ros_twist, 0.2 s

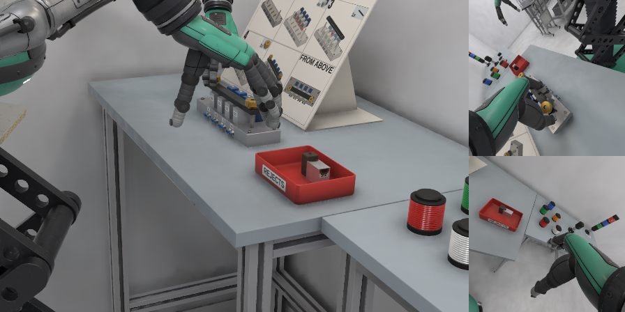R 408 -171 188, 0 0 -100, 99 17 0, 96, tips 15 -12 123, 21 106 124, 4 106 125, -13 107 122, -28 104 102. L 377 424 81, -2 0 -100, -7 100 0, 38, tips 15 -22 125, 24 -71 126, 10 -78 127, -10 -40 65, -22 -39 59. Camera 409 -1022 466, 1 93 -36, 100 -1 2

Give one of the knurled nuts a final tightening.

right_twist: {linear: {x: -0.001, y: -0.002, z: 0.000}, angular: {x: 0.00, y: 0.00, z: 0.00}}
right_gripper: {position: 0.096}
right_thumb: {thumb_x: 0.000, thumb_y: 0.000, thumb_z: 0.000}
right_index: {index_x: 0.000, index_y: 0.000, index_z: 0.000}
right_middle: {middle_x: 0.000, middle_y: 0.000, middle_z: 0.000}
right_ring: {ring_x: 0.000, ring_y: 0.000, ring_z: 0.000}
right_little: {little_x: 0.000, little_y: 0.000, little_z: 0.000}
left_twist: {linear: {x: -0.002, y: -0.003, z: -0.004}, angular: {x: 0.00, y: -0.02, z: 1.57}}
left_gripper: {position: 0.023}
left_thumb: {thumb_x: 0.000, thumb_y: 0.000, thumb_z: 0.000}
left_index: {index_x: 0.000, index_y: 0.000, index_z: 0.000}
left_middle: {middle_x: -0.001, middle_y: 0.012, middle_z: -0.005}
left_ring: {ring_x: 0.000, ring_y: 0.000, ring_z: 0.000}
left_little: {little_x: 0.000, little_y: 0.000, little_z: 0.000}
